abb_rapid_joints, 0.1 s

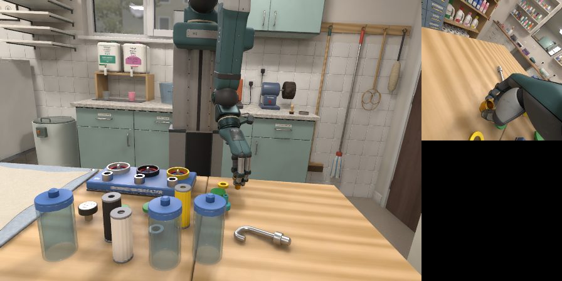R joints -11 82 104 -43 0, 505 102 47, 0 0 -100, 98 19 0, 16, tips 14 31 124, 22 64 126, 4 60 124. Torso joints 980. Base. Camera 1137 -35 325, -96 9 -26, 8 100 5
MoveAbsJ [-11.0,82.2,103.5,-42.7,-0.3], vmax, fine, tool0;
g_MoveTo 16.4;
Set_thumb [14.5,30.5,124.1];
Set_index [22.4,63.6,126.0];
Set_middle [3.6,60.2,124.4];
Set_torso [980.0];
Set_base [0.0,0.0,0.0];

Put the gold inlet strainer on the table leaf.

MoveAbsJ [-11.7,84.6,101.1,-42.7,-0.2], vmax, fine, tool0;
g_MoveTo 1.3;
Set_thumb [19.0,55.3,115.1];
Set_index [20.3,43.7,118.8];
Set_middle [4.0,54.6,122.3];
Set_base [0.1,0.0,0.0];
